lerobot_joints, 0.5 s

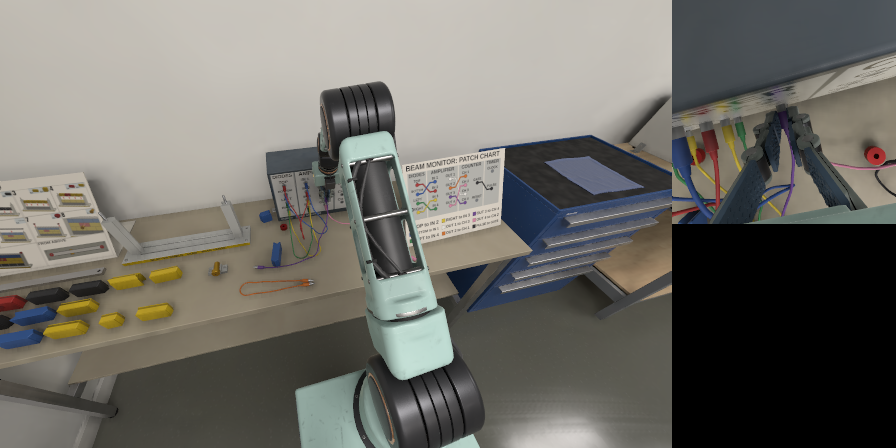R joints -2 47 -7 81 10 33 -8, 706 -24 114, 34 0 -94, -2 -100 0, 11. Torso joints 418. Base. Head -14 46. Camera -4 115 706, 68 -17 -72, -25 -97 0
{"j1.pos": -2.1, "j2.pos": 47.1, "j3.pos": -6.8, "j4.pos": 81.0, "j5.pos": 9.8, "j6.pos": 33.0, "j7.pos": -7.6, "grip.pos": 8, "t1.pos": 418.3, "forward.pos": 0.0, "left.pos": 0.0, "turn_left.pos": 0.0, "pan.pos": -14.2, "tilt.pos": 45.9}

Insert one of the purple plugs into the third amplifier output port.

{"j1.pos": -1.9, "j2.pos": 46.0, "j3.pos": -6.4, "j4.pos": 83.6, "j5.pos": 10.0, "j6.pos": 29.3, "j7.pos": -8.0, "grip.pos": 0, "t1.pos": 418.3, "forward.pos": 0.2, "left.pos": 0.0, "turn_left.pos": 0.0, "pan.pos": -14.2, "tilt.pos": 45.8}
